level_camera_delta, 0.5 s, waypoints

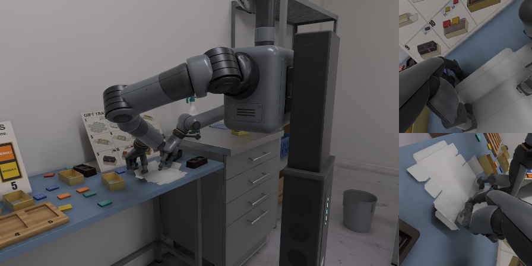R -157 409 1234, -18 95 26, -67 8 -74, 0, tips 35 77 94, 30 110 121, 6 41 64, -13 37 60. L -278 424 1139, 8 99 -7, 77 -10 -63, 24, tips 17 -19 107, 26 -74 109, 6 -44 75, -13 -40 67. Base. Camera 1229, 0 21 98, 100 2 0

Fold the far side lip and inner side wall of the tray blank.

R501505501502500498500t500500500i500496501m500500500r500500500 L518491486500500500501t500500500i500500500m500500500r500500500 B500500500
